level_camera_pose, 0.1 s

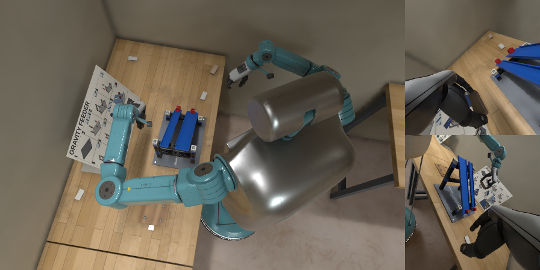R 201 1072 655, 0 100 0, -96 0 -27, 21, tips 15 22 125, 15 73 125, 6 43 74. L -212 1093 488, -1 99 -15, -9 -15 -99, 37, tips 15 -10 125, 15 -80 126, 6 -45 62. Base. Camera 1282, 4 93 36, 100 -5 0
R550768414500600500404500473021t500500500i500500500m500500500 L447773372499599485491485401037t500500500i500500500m500500500 B500500500

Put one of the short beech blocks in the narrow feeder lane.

R550768414500600500404500473022 L454774379497597477488477403023t500491500i501509499
